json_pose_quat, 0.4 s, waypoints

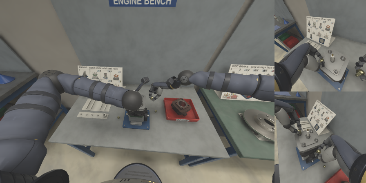R 511 -55 266, -27 30 -91, 73 68 0, 6, tips 16 31 125, 16 58 126, 6 44 65, -10 43 58, -22 41 53. L 465 74 281, 34 -23 -91, -57 -82 0, 5, tips 16 -32 124, 16 -58 125, 7 -45 64, -10 -42 57, -22 -41 52. Base. Head 5 46. Camera 131 6 703, 70 6 -72, 8 -100 0
{"right": {"position": [0.511, -0.055, 0.266], "rotation": [0.189, -0.391, -0.897, -0.084], "gripper": 0.006, "thumb": [0.016, 0.031, 0.125], "index": [0.016, 0.058, 0.126], "middle": [0.006, 0.044, 0.065], "ring": [-0.010, 0.043, 0.058], "little": [-0.022, 0.041, 0.053]}, "left": {"position": [0.465, 0.074, 0.281], "rotation": [0.060, 0.934, -0.291, 0.199], "gripper": 0.005, "thumb": [0.016, -0.032, 0.124], "index": [0.016, -0.058, 0.125], "middle": [0.007, -0.045, 0.064], "ring": [-0.010, -0.042, 0.057], "little": [-0.022, -0.041, 0.052]}, "base": [0.000, 0.000, 0.000], "head": [0.083, 0.798]}

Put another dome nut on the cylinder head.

{"right": {"position": [0.533, 0.002, 0.298], "rotation": [0.197, -0.301, -0.931, -0.064], "gripper": 0.000, "thumb": [0.017, 0.038, 0.123], "index": [0.017, 0.051, 0.124], "ring": [-0.010, 0.042, 0.057]}, "left": {"position": [0.465, 0.075, 0.281], "gripper": 0.000, "thumb": [0.016, -0.039, 0.123], "index": [0.017, -0.052, 0.123], "middle": [0.007, -0.044, 0.065]}}
